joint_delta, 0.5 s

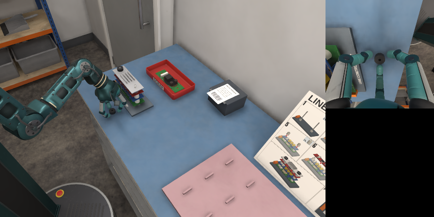R joints -59 6 97 -33 -80 -125, 322 292 17, 0 0 -100, -100 -5 0, 40, tips 0 -28 152, 25 14 152, -24 14 152. Torso joints 782. Base. Camera 544 -406 790, 0 67 -74, 100 -1 -1

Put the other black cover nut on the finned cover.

R500500500500500500468t500513498i486492497m513493497 B500500500
